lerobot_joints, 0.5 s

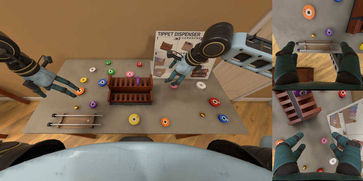R joints 98 66 -87 129 89 -80 84, 432 -181 189, 28 17 -94, 91 -37 20, 72, tips 19 -44 131, 19 44 131, -19 44 131, -19 -43 131. L joints 23 106 -14 132 -72 87 -53, 330 340 191, 0 0 -100, 0 -100 0, 112, tips 19 66 131, 19 -66 131, -19 -66 131, -19 66 131. Torso joints 703. Base. Head 0 58. Camera 122 0 539, 53 0 -85, 0 -100 0
{"right_j1.pos": 97.6, "right_j2.pos": 66.1, "right_j3.pos": -86.6, "right_j4.pos": 128.6, "right_j5.pos": 88.6, "right_j6.pos": -79.8, "right_j7.pos": 83.9, "right_grip.pos": 64, "right_thumb_x.pos": 18.6, "right_thumb_y.pos": -43.8, "right_thumb_z.pos": 130.7, "right_index_x.pos": 18.6, "right_index_y.pos": 44.4, "right_index_z.pos": 131.0, "right_middle_x.pos": -18.6, "right_middle_y.pos": 44.0, "right_middle_z.pos": 131.2, "right_ring_x.pos": -18.6, "right_ring_y.pos": -43.5, "right_ring_z.pos": 131.2, "left_j1.pos": 22.9, "left_j2.pos": 106.5, "left_j3.pos": -13.5, "left_j4.pos": 132.3, "left_j5.pos": -71.8, "left_j6.pos": 87.1, "left_j7.pos": -53.3, "left_grip.pos": 100, "left_thumb_x.pos": 18.6, "left_thumb_y.pos": 66.1, "left_thumb_z.pos": 131.0, "left_index_x.pos": 18.6, "left_index_y.pos": -66.1, "left_index_z.pos": 131.0, "left_middle_x.pos": -18.6, "left_middle_y.pos": -66.1, "left_middle_z.pos": 131.0, "left_ring_x.pos": -18.6, "left_ring_y.pos": 66.1, "left_ring_z.pos": 131.0, "t1.pos": 703.4, "forward.pos": 0.0, "left.pos": 0.0, "turn_left.pos": 0.0, "pan.pos": 0.1, "tilt.pos": 58.1}

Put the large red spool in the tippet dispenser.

{"right_j1.pos": 90.6, "right_j2.pos": 105.1, "right_j3.pos": -87.8, "right_j4.pos": 136.9, "right_j5.pos": 95.7, "right_j6.pos": -56.1, "right_j7.pos": 62.9, "right_grip.pos": 65, "right_thumb_x.pos": 18.6, "right_thumb_y.pos": -43.2, "right_thumb_z.pos": 130.7, "right_index_x.pos": 18.6, "right_index_y.pos": 44.7, "right_index_z.pos": 130.9, "right_middle_x.pos": -18.6, "right_middle_y.pos": 44.4, "right_middle_z.pos": 131.2, "right_ring_x.pos": -18.6, "right_ring_y.pos": -43.7, "right_ring_z.pos": 131.2, "left_j1.pos": 22.5, "left_j2.pos": 106.3, "left_j3.pos": -13.1, "left_j4.pos": 132.2, "left_j5.pos": -72.0, "left_j6.pos": 87.3, "left_j7.pos": -53.2, "left_grip.pos": 100, "left_thumb_x.pos": 18.6, "left_thumb_y.pos": 66.1, "left_thumb_z.pos": 131.0, "left_index_x.pos": 18.6, "left_index_y.pos": -66.1, "left_index_z.pos": 131.0, "left_middle_x.pos": -18.6, "left_middle_y.pos": -66.1, "left_middle_z.pos": 131.0, "left_ring_x.pos": -18.6, "left_ring_y.pos": 66.1, "left_ring_z.pos": 131.0, "t1.pos": 703.4, "forward.pos": -0.1, "left.pos": -0.1, "turn_left.pos": 0.0, "pan.pos": 0.1, "tilt.pos": 58.1}
